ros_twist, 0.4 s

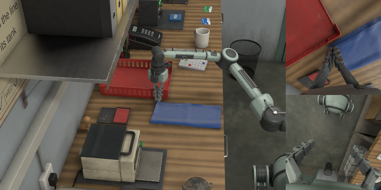R 481 29 242, 0 0 -100, 0 100 0, 116. L 236 724 45, 0 0 -100, -32 -95 0, 1. Camera -1293 550 1256, 78 13 -61, 14 -99 -3

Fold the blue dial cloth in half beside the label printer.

right_twist: {linear: {x: 0.000, y: 0.000, z: 0.000}, angular: {x: 0.00, y: 0.00, z: 0.00}}
right_gripper: {position: 0.116}
left_twist: {linear: {x: 0.019, y: -0.001, z: -0.028}, angular: {x: 0.01, y: 0.00, z: 0.43}}
left_gripper: {position: 0.004}
